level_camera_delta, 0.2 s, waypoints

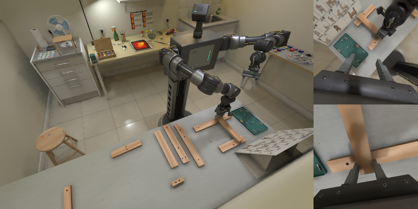R 492 922 723, 0 100 1, -92 0 -40, 39. L 660 692 828, -15 91 -39, -81 11 58, 62. Base. Camera 975, -1 73 69, 100 2 0

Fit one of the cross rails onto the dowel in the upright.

R501501498499500499461 L500500500 B500500500
